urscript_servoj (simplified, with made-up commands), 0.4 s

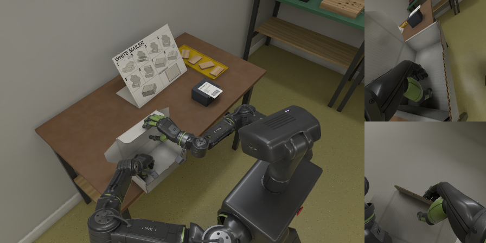R joints 61 27 -78 120 -25 -75 90, 537 11 1088, 80 28 -53, 56 -2 83, 42, tips 15 19 124, 20 74 125, 4 79 124, -11 79 119, -27 75 109. L joints 90 35 -114 90 105 -30 -24, 509 72 877, 1 -1 -100, -38 93 -2, 34, tips 16 -26 123, 21 -74 125, 4 -75 125, -13 -77 121, -27 -79 109. Torso joints 438. Base. Camera -44 455 1984, 44 -49 -76, -75 -66 0
right: servoj([1.0681, 0.4636, -1.3692, 2.0866, -0.4388, -1.3170, 1.5764])
right: rq_move(143)
right: set_thumb([0.015, 0.019, 0.124])
right: set_index([0.020, 0.074, 0.125])
right: set_middle([0.004, 0.079, 0.124])
right: set_ring([-0.011, 0.079, 0.119])
right: set_little([-0.027, 0.075, 0.109])
left: servoj([1.5687, 0.6097, -1.9812, 1.5683, 1.8403, -0.5238, -0.4148])
left: rq_move(165)
left: set_thumb([0.016, -0.026, 0.123])
left: set_index([0.021, -0.074, 0.125])
left: set_middle([0.004, -0.075, 0.125])
left: set_ring([-0.013, -0.077, 0.121])
left: set_little([-0.027, -0.079, 0.109])
set_torso([0.438])
set_base([0.000, 0.000, 0.0000])

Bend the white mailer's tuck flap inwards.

right: servoj([1.1492, 0.4532, -1.3060, 2.2351, -0.2477, -1.4896, 1.4756])
right: rq_move(120)
right: set_thumb([0.015, 0.014, 0.124])
right: set_index([0.021, 0.081, 0.125])
right: set_middle([0.004, 0.079, 0.125])
right: set_ring([-0.013, 0.080, 0.121])
right: set_little([-0.027, 0.081, 0.109])
left: servoj([1.5549, 0.6056, -1.9955, 1.5613, 1.8293, -0.5195, -0.4151])
left: rq_move(144)
left: set_thumb([0.015, -0.018, 0.124])
left: set_index([0.021, -0.076, 0.125])
left: set_middle([0.004, -0.076, 0.126])
left: set_ring([-0.013, -0.076, 0.121])
set_base([0.000, 0.000, 0.0003])
